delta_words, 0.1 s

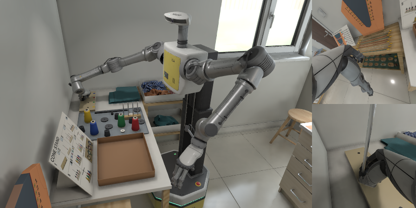R -620 906 1700, -39 88 26, 55 0 83, 19, tips 16 33 134, 27 68 136, 7 68 135, -12 47 60. L 132 734 687, 0 100 0, 67 0 74, 104, tips 9 10 133, 25 -112 135, 6 -113 135, -11 -113 131. Base. Camera 948, 1 49 87, 100 -2 0

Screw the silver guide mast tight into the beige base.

R right 1 up 1 ccw 2 open 1t500499500i500501500m500501500r500500500 L right 0 B500500500
